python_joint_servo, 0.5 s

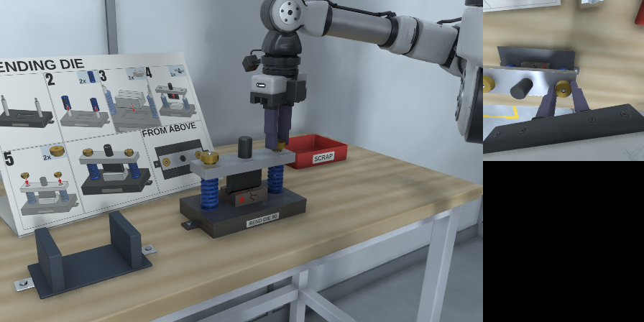R joints 58 94 -77 127 101 -98 -127, 613 36 848, -1 0 -100, 29 -96 0, 28. Torso joints 500. Base. Camera 1 538 1061, 78 -54 -31, -56 -83 2
arm.servo_j([1.010, 1.641, -1.340, 2.209, 1.771, -1.717, -2.214])
arm.gripper.move(0.028)
torso.move(0.500)
base.move(0.000, 0.000, 0.000)

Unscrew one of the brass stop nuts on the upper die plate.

arm.servo_j([1.007, 1.626, -1.333, 2.211, 1.760, -1.732, -2.821])
arm.gripper.move(0.038)
